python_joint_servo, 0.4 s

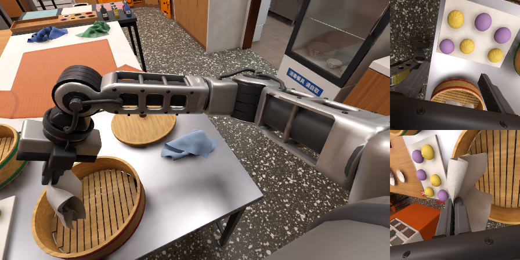R joints 67 8 -74 94 -105 67 79, 389 155 986, -1 60 -80, 2 -80 -60, 3. L joints 88 94 -78 120 95 -98 -62, 313 410 1043, 0 0 -100, 100 2 0, 80. Torso joints 451. Base. Head -24 48. Camera 112 -32 1322, 61 -27 -74, -41 -91 0
right.servo_j([1.177, 0.143, -1.297, 1.646, -1.830, 1.162, 1.372])
right.gripper.move(0.003)
left.servo_j([1.536, 1.637, -1.368, 2.095, 1.659, -1.716, -1.083])
left.gripper.move(0.080)
torso.move(0.451)
base.move(0.000, 0.000, 0.000)
head.move(-0.419, 0.839)

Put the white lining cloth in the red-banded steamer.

right.servo_j([1.261, -0.013, -1.364, 1.490, -1.829, 1.292, 1.416])
right.gripper.move(0.000)
